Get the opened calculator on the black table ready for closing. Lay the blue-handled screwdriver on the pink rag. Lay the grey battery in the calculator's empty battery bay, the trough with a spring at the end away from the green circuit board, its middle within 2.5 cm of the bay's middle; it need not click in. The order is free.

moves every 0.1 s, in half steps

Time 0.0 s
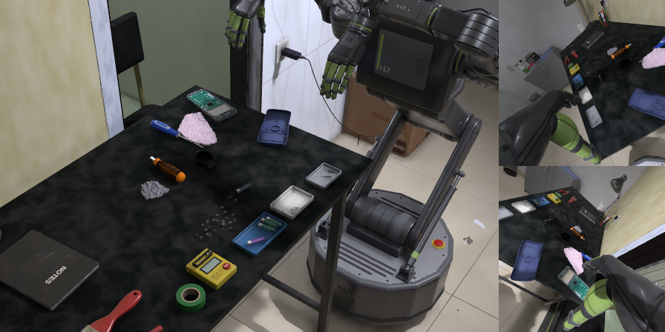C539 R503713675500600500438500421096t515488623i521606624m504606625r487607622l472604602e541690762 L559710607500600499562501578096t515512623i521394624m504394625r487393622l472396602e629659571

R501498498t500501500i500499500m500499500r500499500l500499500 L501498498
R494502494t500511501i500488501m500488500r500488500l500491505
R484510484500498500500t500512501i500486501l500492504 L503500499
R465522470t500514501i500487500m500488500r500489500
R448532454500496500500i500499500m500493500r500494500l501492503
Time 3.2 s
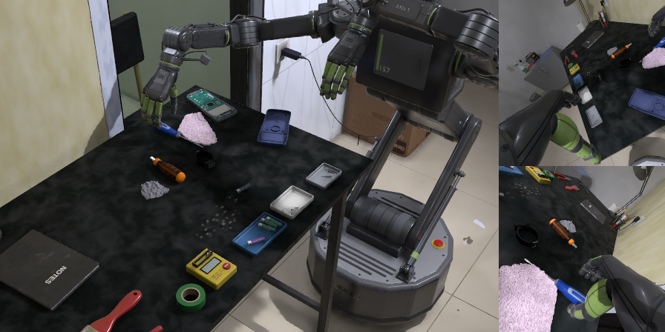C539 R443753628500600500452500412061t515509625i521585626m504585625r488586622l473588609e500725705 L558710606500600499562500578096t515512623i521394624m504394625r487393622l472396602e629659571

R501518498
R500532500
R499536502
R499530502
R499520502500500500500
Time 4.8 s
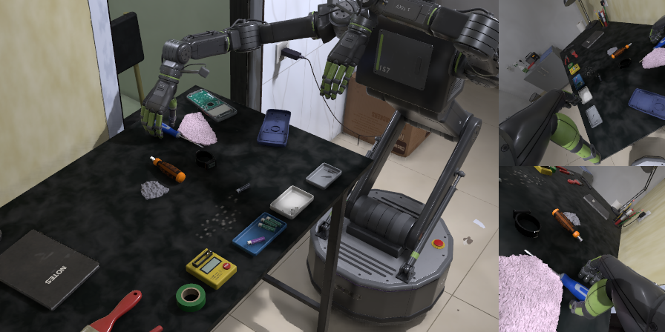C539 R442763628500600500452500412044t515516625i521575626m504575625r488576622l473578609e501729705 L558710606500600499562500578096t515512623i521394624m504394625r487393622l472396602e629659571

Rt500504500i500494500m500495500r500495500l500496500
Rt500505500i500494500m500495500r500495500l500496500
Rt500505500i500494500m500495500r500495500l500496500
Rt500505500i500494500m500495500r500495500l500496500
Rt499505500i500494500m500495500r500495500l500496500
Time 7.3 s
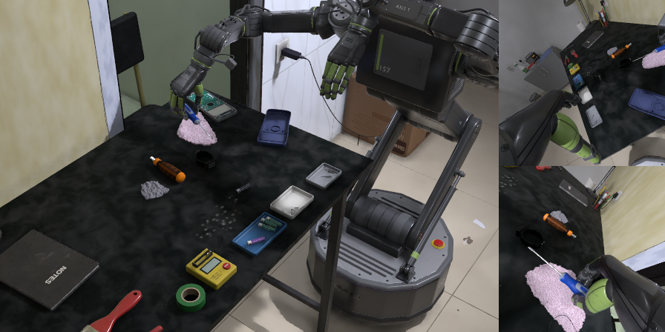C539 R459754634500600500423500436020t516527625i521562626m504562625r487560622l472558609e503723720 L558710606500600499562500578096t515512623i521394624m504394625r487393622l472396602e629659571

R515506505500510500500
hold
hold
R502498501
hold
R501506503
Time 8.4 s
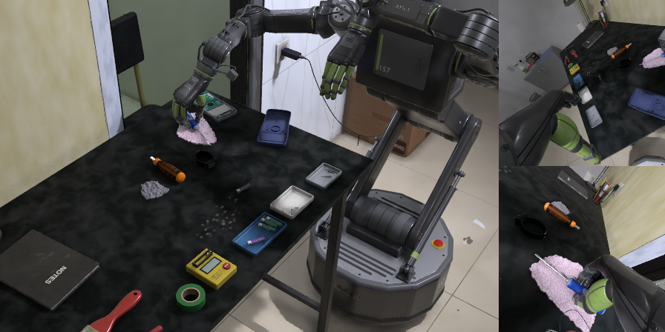C539 R460763636500600500420500440009t513535623i521556624m504560624r488560622l472558609e505724723 L558710606500600499562500578096t515512623i521394624m504394625r487393622l472396602e629659571

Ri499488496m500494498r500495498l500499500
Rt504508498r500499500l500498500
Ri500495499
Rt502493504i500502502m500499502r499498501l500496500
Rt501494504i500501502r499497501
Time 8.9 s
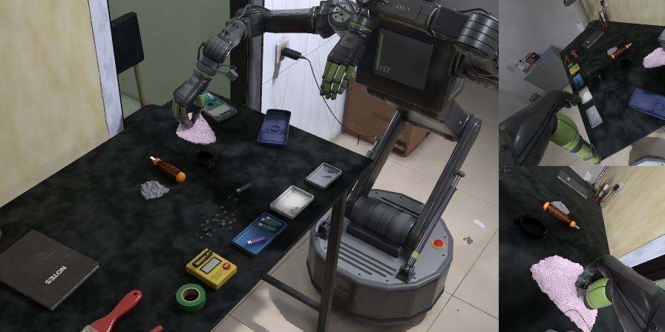C539 R460762636500600500420500440000t514541622i521553625m504556624r487556621l472554610e505724723 L558710606500600499562500578096t515512623i521394624m504394625r487393622l472396602e629659571

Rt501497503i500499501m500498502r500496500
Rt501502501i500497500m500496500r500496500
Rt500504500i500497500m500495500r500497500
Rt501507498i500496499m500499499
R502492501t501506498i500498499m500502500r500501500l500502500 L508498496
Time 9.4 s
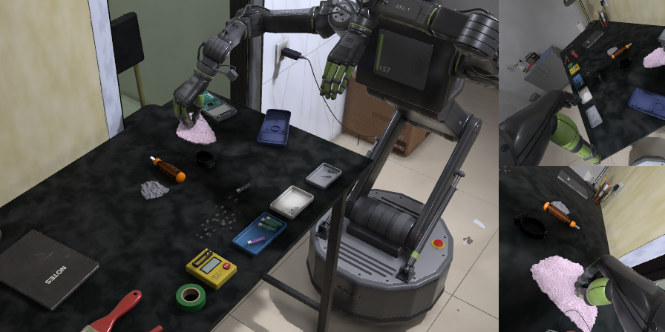C539 R460762636500600500420500440000t515542624i521552626m504552625r487551622l472553609e505724723 L558710606500600499562500578096t515512623i521394624m504394625r487393622l472396602e629659571

R501476504t500491501i500511502m500514502r499514502l498513503e499488504 L518498489
R495452515t500471502i501524502m500528502r500527502l499525502e499476510 L535496477
R486428531t500464500i500530500m500529500r500534499l500532499 L549492465
R477424552503498503500t500473499i499521499r501524498l502523497 L559492460
R464446573508496507500i499515498m500512499l502512497 L561496459
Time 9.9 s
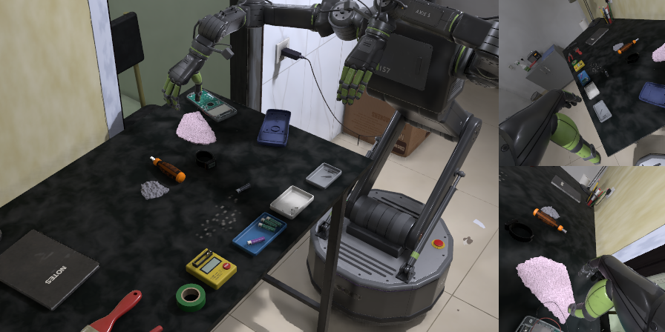C539 R457749643499600501421499439058t515509625i521581627m504583626r487586622l471587610e505718726 L568709599500600499562501578096t515512623i521394624m504394625r487393622l472396602e640661565

R455472588512494510500l501505498 L561500459
R452488596512492510500 L560502458
R453494594511492512500 L560500458
R452500592511492512500 L561500461e573516481
R450504591513492512500 L561500461
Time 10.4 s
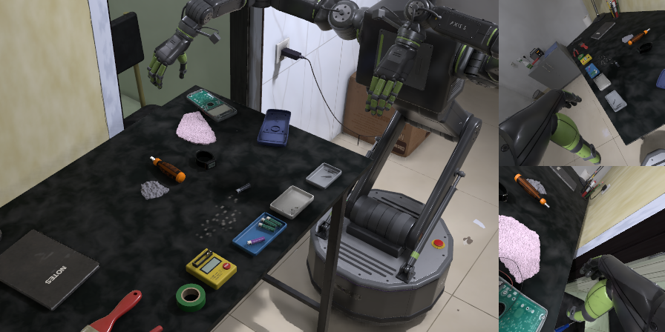C539 R441746671487598512426498433070t515504625i521589625m504589626r488590622l473589609e512706740 L586710587500600499562501578096t515512623i521394624m504394625r487393622l472396602e659666557

R448506590513492512500 L561500459
R449510589511492512500 L561502459
R451516587511492512500 L561502459
R449520587511492512500 L556500461
R446522590512494510500 L543500470
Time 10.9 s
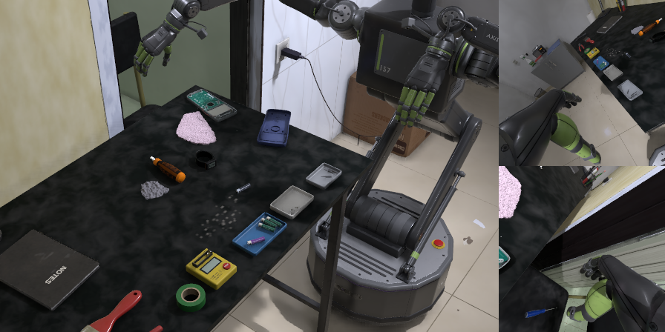C539 R426751696475595521431498427070t515504625i521589625m504589625r488590622l473589609e517699745 L602710576499600499562501578096t515512623i521394624m504394625r487393622l472396602e681675555

R444524589512494510500 L529500480
R445530585513492512500 L514498490
R447532582513492512500
R449530580513492512500
R456526572512494510500
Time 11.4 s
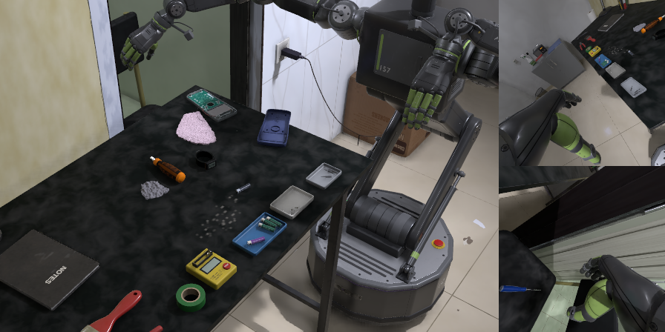C539 R411759720464589529437500423070t515504625i521589625m504589625r488590622l473589609e514703742 L604710574500600499562501578096t515512623i521394624m504394625r487393622l472396602e685678555

R470516553508496507500
R483508532504496506500
R494500513
hold
R503496499
hold
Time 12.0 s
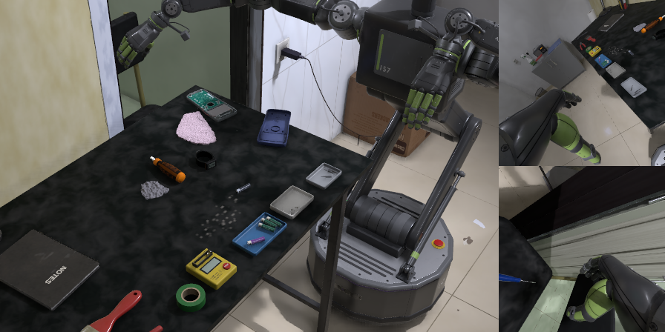C539 R407761726461587530438500421070t515504625i521589625m504589625r488590622l473589609e513707740 L604710574500600499562501578096t515512623i521394624m504394625r487393622l472396602e685678555

hold
hold
hold
R501498498 L503498497
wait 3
R501498498 L503500499
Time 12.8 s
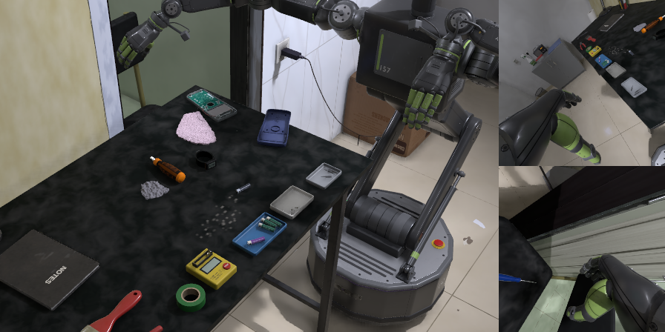C539 R407761726461587531438500421070t515504625i521589625m504589625r488590622l473589609e512707740 L604710574500600499562501578096t515512623i521394624m504394625r487393622l472396602e686678555

R501504498e499510497 L503506499e501500503
R503512499e500518500 L501514498e501510503
R503522499e500526500 L503522499e499522502
R503530499e498532499 L503530499e498530499
R501536498e499536497 L501538498e498536499
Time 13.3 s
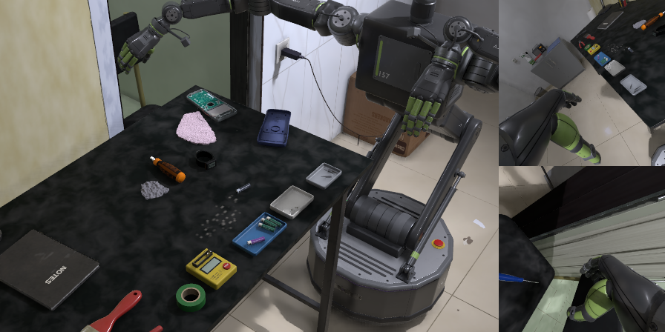C539 R407767726461587531438500421070t515504625i521589625m504589625r488590622l473589609e512712740 L605715574500600499562501578096t515512623i521394624m504394625r487393622l472396602e686682555

R501542498e499540497 L501546498e498540499
R503546499e499544497 L503548499e498542499
R501540498e500544500 L502544501e498542499
R501540498e500544500 L502542501e498542499
R503540499e500542500 L501540498e498542499
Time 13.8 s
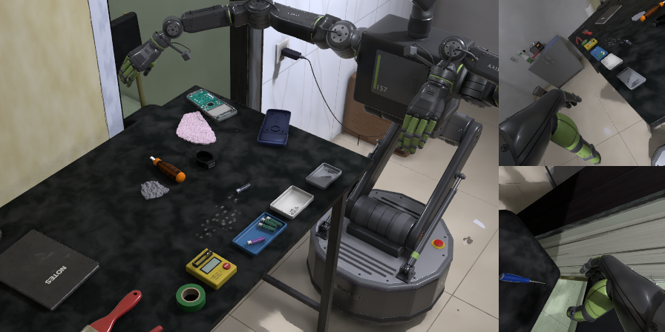C539 R407781726461587530438500421070t515504625i521589625m504589625r488590622l473589609e512724740 L605729574500600499562501578096t515512623i521394624m504394625r487393622l472396602e686694555

R503538499e500542500 L501540498e498540499
R503538499e500542500 L501540498e498540499
R501538498e498544499 L503542499e498540499
R501538498e499542497 L503540499e500540500
R501534498e500540500 L501536498e500538500
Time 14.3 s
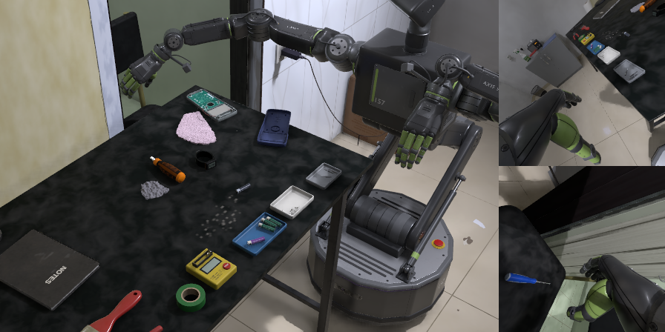C539 R407792726461587530438500421070t515504625i521589625m504589625r488590622l473589609e512735740 L605741574500600499562501578096t515512623i521394624m504394625r487393622l472396602e686706555

R503538499e500542500 L501538498e498540499
R501540498e500544500 L501544498e498542499
R501538498e498544499 L501542498e498540499
R500540500e498542499 L501540498e500540500
R501536498e500540500 L503538499e500538500
